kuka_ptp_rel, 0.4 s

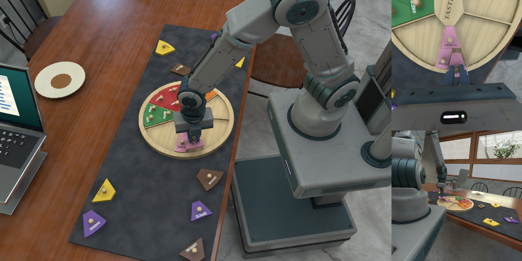R joints -19 27 -22 130 21 27 68, 439 -3 804, 0 -1 -100, -100 -4 0, 12. Torso joints 449. Base. Camera 499 556 1661, -7 -56 -82, -99 13 -1

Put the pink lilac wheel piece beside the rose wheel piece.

PTP_REL {A1 0.41, A2 0.04, A3 0.19, A4 0.01, A5 0.31, A6 -0.02, A7 -0.17}
GRIP(0.4)
